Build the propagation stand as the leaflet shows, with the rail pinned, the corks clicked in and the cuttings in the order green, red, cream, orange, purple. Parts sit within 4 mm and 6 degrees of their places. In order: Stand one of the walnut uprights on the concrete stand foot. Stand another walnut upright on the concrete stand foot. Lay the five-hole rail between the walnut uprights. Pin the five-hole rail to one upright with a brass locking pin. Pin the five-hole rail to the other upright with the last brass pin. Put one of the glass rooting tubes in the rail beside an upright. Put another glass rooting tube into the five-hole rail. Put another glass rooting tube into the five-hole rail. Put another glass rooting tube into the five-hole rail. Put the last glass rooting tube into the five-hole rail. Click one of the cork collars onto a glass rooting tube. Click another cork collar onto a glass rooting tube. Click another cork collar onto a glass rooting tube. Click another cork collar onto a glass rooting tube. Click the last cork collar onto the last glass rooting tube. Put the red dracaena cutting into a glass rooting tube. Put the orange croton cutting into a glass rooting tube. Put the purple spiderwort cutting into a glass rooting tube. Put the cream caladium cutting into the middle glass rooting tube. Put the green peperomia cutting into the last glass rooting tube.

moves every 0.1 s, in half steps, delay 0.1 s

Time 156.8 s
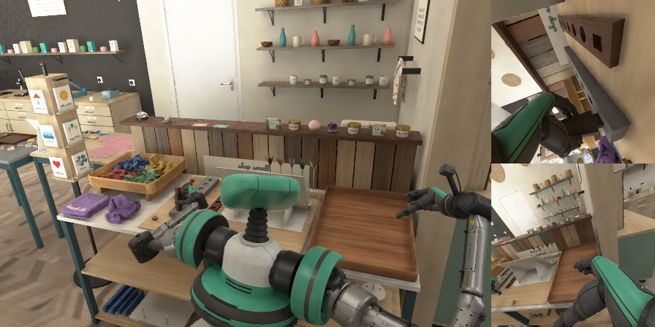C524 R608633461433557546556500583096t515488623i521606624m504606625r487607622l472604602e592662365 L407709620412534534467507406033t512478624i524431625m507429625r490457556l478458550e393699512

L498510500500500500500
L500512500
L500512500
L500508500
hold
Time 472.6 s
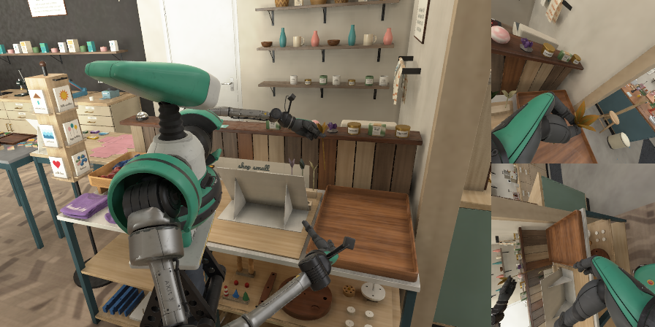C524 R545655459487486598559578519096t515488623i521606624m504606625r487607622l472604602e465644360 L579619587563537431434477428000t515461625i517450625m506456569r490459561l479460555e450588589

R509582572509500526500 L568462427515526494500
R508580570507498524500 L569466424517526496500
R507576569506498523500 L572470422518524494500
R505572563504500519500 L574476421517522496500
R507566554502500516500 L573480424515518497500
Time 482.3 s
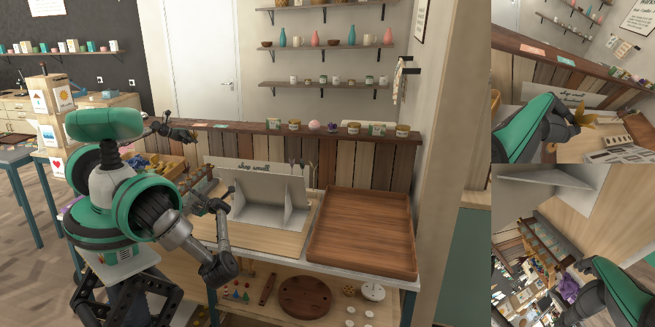C524 R431685583421475556504589545096t515488623i521606624m504606625r487607622l472604602e470683460 L425651675580550466470485406000t515460625i517449625m506456569r490459561l479460555e324636604

L500510498
L500514498
L499514498
L498512500
L500508500
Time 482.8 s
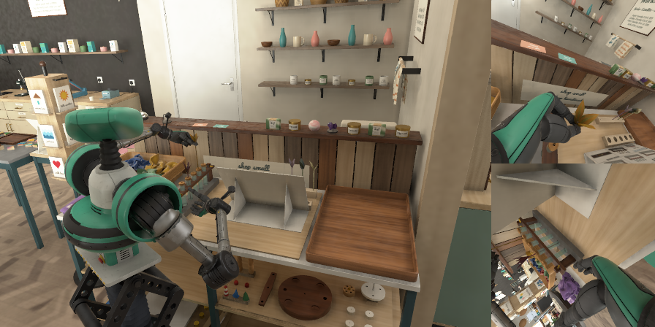C524 R431685583421475556504589545096t515488623i521606624m504606625r487607622l472604602e470683460 L425655675580550466470485406000t515460625i517449625m506456569r490459561l479460555e323637604

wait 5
L500498498
hold
L498498500
hold
hold
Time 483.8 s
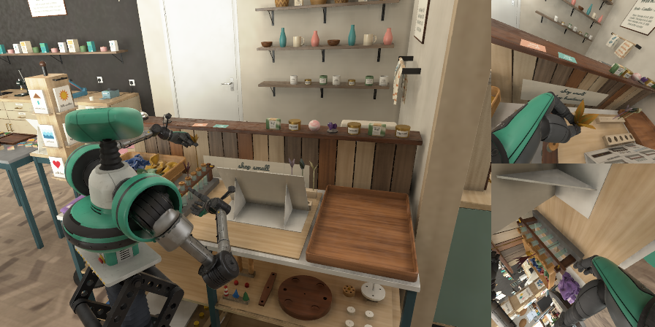C524 R431685583421475556504589545096t515488623i521606624m504606625r487607622l472604602e470683460 L425655675580550466470485406000t515460625i517449626m506456569r490459561l479460555e323637604

L500520500
L502542500
L502558499
L500566498
L500570498
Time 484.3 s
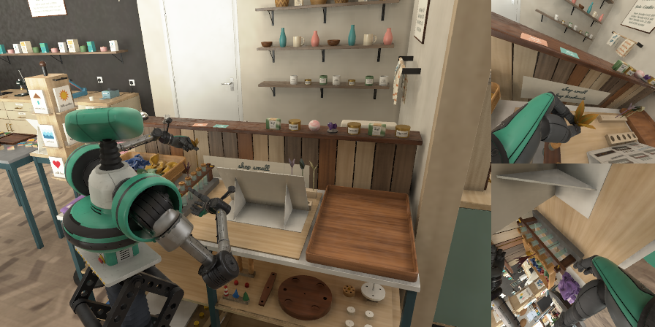C524 R431685584421475556504589545096t515488623i521606624m504606625r487607622l472604602e470683460 L425665675580550466470484406000t515460625i517449626m506456569r490459561l479460555e323640603

L500568500
L500564500
L500558502
L500536502
hold
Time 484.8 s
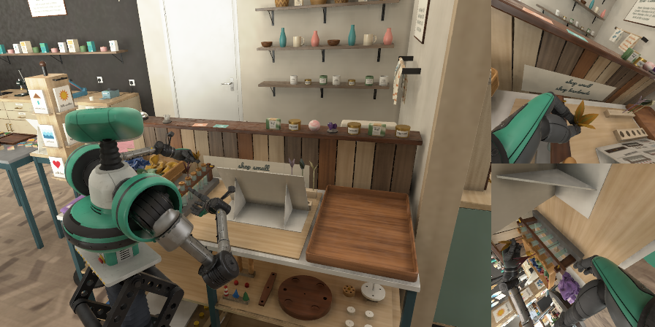C524 R431685584421475556504589545096t515488623i521606624m504606625r487607622l472604602e470683460 L425682675580550466470484406000t515460625i517449626m506456569r490459561l479460555e326647602

hold
L500498498
hold
L502498500
hold
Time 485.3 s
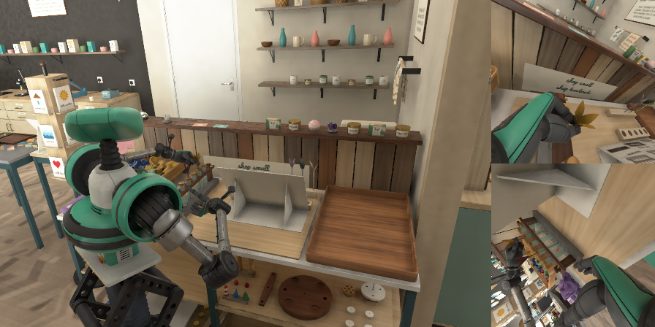C524 R431685583421475556504589545096t515488623i521606624m504606625r487607622l472604602e470683460 L425682675580550466470485406000t515460625i517449626m506456569r490459561l479460555e326647602

L502500499
L502502499
L502506500
L500508500
L500508500
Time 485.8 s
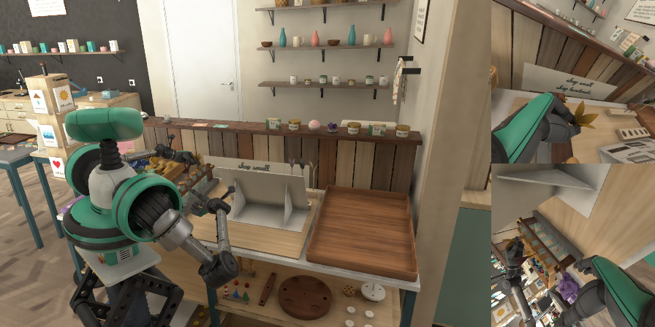C524 R431685583421475556504589545096t515488623i521606624m504606625r487607622l472604602e470683460 L426684675580550466470485406000t515460625i517449626m506456569r490459561l479460555e327647602

L498508500
L498508500
L500508500
hold
hold
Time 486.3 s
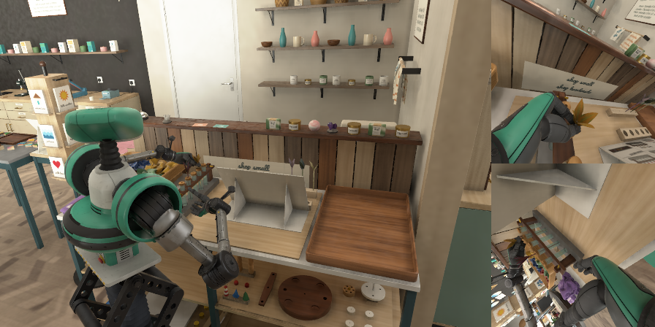C524 R431685583421475556504589545096t515488623i521606624m504606625r487607622l472604602e470683460 L426685675580550466470485406000t516459625i517450625m506456569r490459561l479460555e327648602

hold
Lt500496499i500501500
Lt500498500
Lt500501500i500501500
Lt500503500i500497500m500500501r500500501l500500501
Lt500508499i499492500m500500503r500500502l500501502
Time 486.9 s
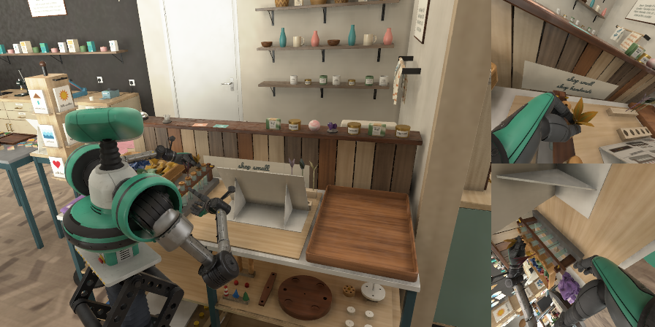C524 R431685584421475556504589545096t515488623i521606624m504606625r487607622l472604602e470683460 L426686675580550466470484406000t515460625i516448626m506456569r490459561l479460555e327648602

Lt500508499i498487501m500500504r500501503l500501503
Li499490499r500501503
Li500495499m500500502l500500502
Lr500500502
hold
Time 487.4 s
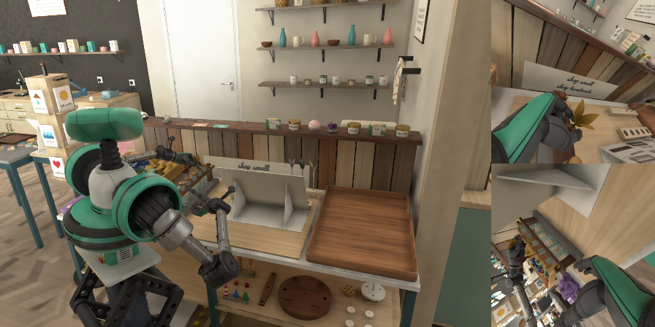C524 R431685584421475556504589545096t515488623i521606624m504606625r487607622l472604602e470683460 L426686675580550466470484406007t515469624i516438625m506456574r490460566l478461559e327648602

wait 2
L482498506
L464496514
L457490516
L459484515
L459476517
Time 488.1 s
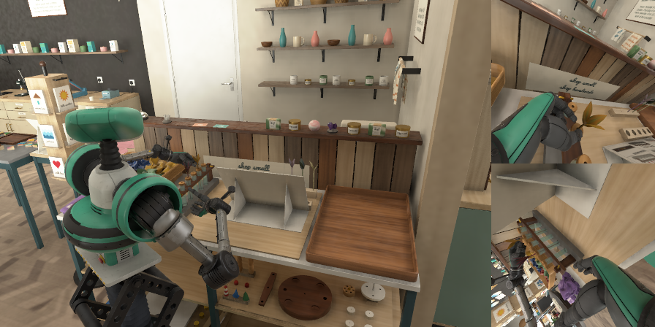C524 R431685584421475556504589545096t515488623i521606624m504606625r487607622l472604602e470683460 L418684678580550466470485406007t515469624i516438625m506456574r490460566l478461559e324647602

L456468520
L451456525
L445444530
L446436528
L447434524
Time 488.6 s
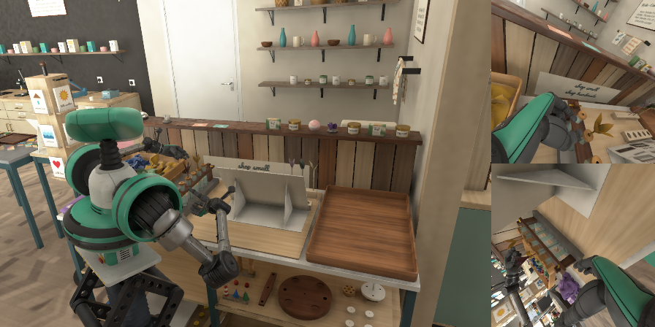C524 R431685584421475556504589545096t515488623i521606624m504606625r487607622l472604602e470683460 L405673684580550466470485406007t515469624i516438625m506456574r490460566l478461559e321641602

L458442519
L470458513
L484480506
L495494503
hold
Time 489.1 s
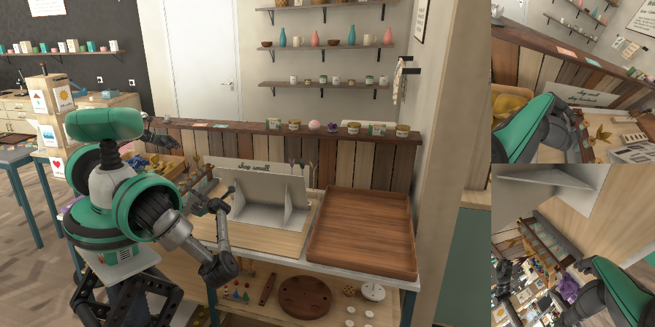C524 R431685583421475556504589545096t515488623i521606624m504606625r487607622l472604602e470683460 L396662688580550466470485406007t515469624i516438625m506456574r490460566l478461559e320638602

hold
L500498498
R500488500e504486499 L499488498e495490497
R500472500e509466498 L499472498502500499500e499478498
R500458498e509448498 L498456500e503470497
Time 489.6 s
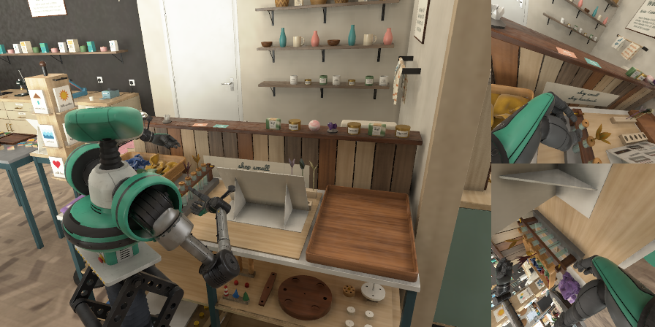C524 R431683584421475556504589545096t515488623i521606624m504606625r487607622l472604602e470682460 L396660688580550466470485406007t515469624i516438625m506456574r490460566l478461559e320638602

R499450498e509442498 L499448498e507464498
R500450498e506444499 L500448498e507462498
R500456500e504448499 L500456500e506462499
R500460500e502452500 L500462500e506464499
R500462500e500454500 L500462500e506464499
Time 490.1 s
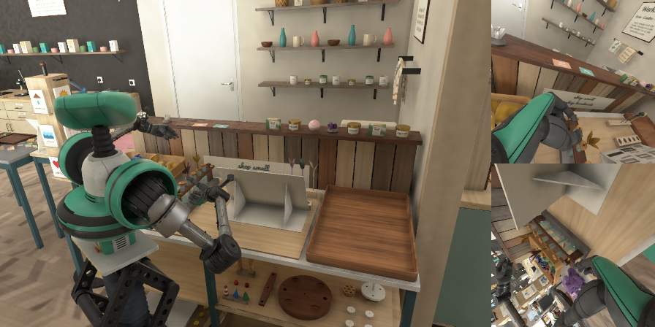C524 R431669583421475556504589545096t515488623i521606624m504606625r487607622l472604602e473668460 L396646688580550467470486406007t515469624i516438625m506456574r490460566l478461559e321628601

R500462500e500454500 L502462500e506464499
R500464500e500454500 L502464500e506464499
R500476500e498456500 L500476500e507468498
R500490500e499474498
L500502500498500501500
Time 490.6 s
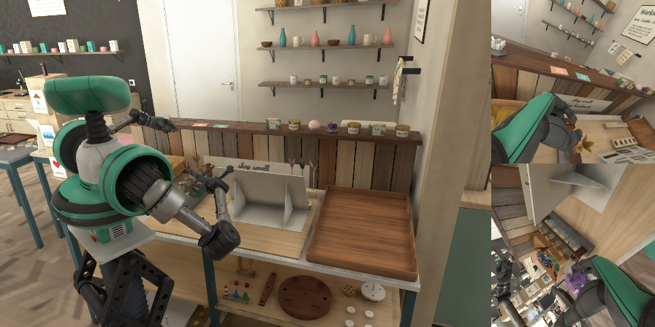C524 R431661584421475556504589545096t515488623i521606624m504606625r487607622l472604602e472654460 L396638688580550467470486406007t515469624i516438625m506456574r490460566l478461559e323617601

hold
hold
hold
B500500499
B499493491
